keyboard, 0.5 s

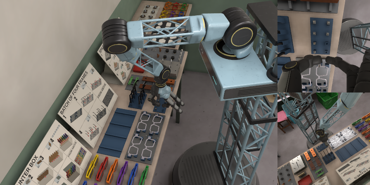R 46 1336 1213, 0 100 -1, 96 0 -28, 9, tips 0 -17 158, 30 124 157, 0 15 160, -30 124 157. Camera 1390, -5 71 71, 100 7 0

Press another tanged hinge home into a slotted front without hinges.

> d23 f9 w55 i1 x1
